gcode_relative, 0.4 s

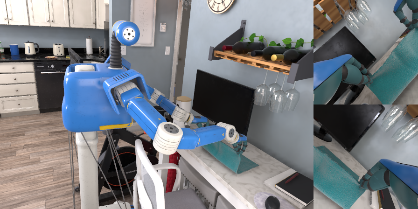R 634 -396 1039, 28 8 -96, 94 21 29, 0, tips 15 41 125, 22 50 126, 4 50 125. L 579 -150 1031, 48 -2 -88, -88 2 -48, 0, tips 17 -41 126, 23 -54 127, 5 -49 125. Base. Camera -120 -1244 1654, 30 89 -35, 95 -30 6

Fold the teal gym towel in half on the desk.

T1 G91 G1 X51.9 Y11.9 Z-18.7 A-1.7 B3.4 C0.7 S0.0
T2 G91 G1 X46.1 Y10.9 Z-15.4 A0.0 B2.2 C0.1 S0.0
